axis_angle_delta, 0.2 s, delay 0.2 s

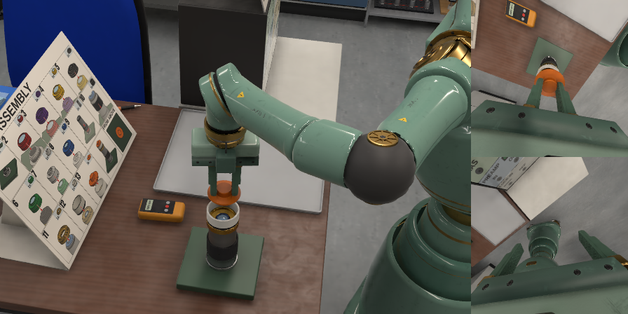R 380 -158 348, 0 0 -100, 0 -100 0, 110. L 355 481 212, 0 -1 -100, -82 -58 0, 26. Base. Camera -88 1172 1032, 39 -63 -67, -84 -55 3

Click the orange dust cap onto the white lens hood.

right position: 0.0 0.0 0.0
left position: -0.3 0.7 -1.8; rotation: 0.94 0.04 -0.33 0.2; gripper: 1.9
base: 0.0 0.0 0.0
